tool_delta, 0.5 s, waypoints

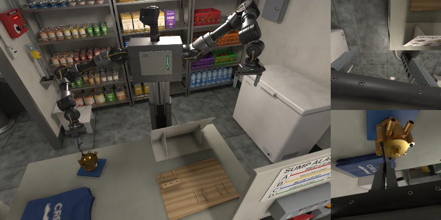R -563 847 696, 18 78 -60, 96 1 29, 5. L 444 540 881, 0 100 0, -100 0 -2, 110. Base. Camera 1023, -2 63 78, 100 4 0

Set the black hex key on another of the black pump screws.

R494499494497501496495 L501500500 B500500500
